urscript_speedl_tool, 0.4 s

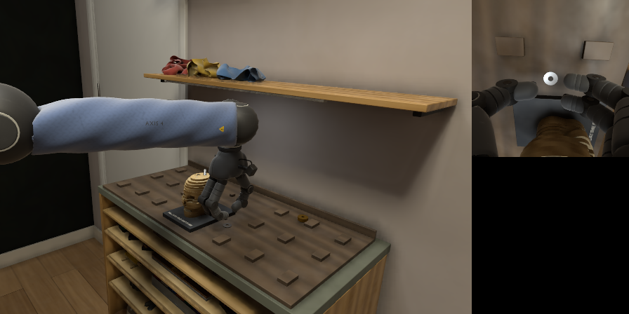R -5 394 812, 1 100 2, -72 2 -70, 30, tips 0 -27 158, 15 26 160, -15 25 160. Base. Camera 441, 1 28 96, 100 -4 0

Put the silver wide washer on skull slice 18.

speedl(in_tool([0.000, 0.001, 0.052, -0.01, 0.00, 0.00]), a=5)
rq_move(205)
set_thumb([0.000, 0.000, 0.000])
set_index([0.000, 0.000, 0.000])
set_middle([0.000, 0.000, 0.000])
set_base([0.000, 0.000, 0.000])
